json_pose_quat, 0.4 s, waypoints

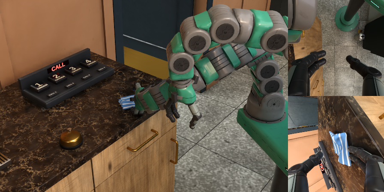R 612 -350 47, 0 -86 -50, 14 50 -86, 64, tips 0 -42 145, 12 37 146, -12 41 146. L 573 61 203, -12 -7 -99, -49 87 0, 50, tips 0 35 146, 12 -33 146, -12 -33 147. Camera 991 962 907, -26 -81 -53, -95 31 -1
{"right": {"position": [0.612, -0.350, 0.047], "rotation": [0.032, 0.060, 0.865, -0.497], "gripper": 0.064, "thumb": [0.000, -0.042, 0.145], "index": [0.012, 0.037, 0.146], "middle": [-0.012, 0.041, 0.146]}, "left": {"position": [0.573, 0.061, 0.203], "rotation": [0.066, 0.255, -0.965, 0.017], "gripper": 0.050, "thumb": [0.000, 0.035, 0.146], "index": [0.012, -0.033, 0.146], "middle": [-0.012, -0.033, 0.147]}}

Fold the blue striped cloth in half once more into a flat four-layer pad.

{"right": {"position": [0.611, -0.346, 0.087], "rotation": [0.015, 0.036, 0.930, -0.364], "gripper": 0.068, "index": [0.012, 0.044, 0.146]}, "left": {"position": [0.573, 0.060, 0.203], "gripper": 0.051, "thumb": [0.000, 0.034, 0.146], "middle": [-0.012, -0.034, 0.147]}}
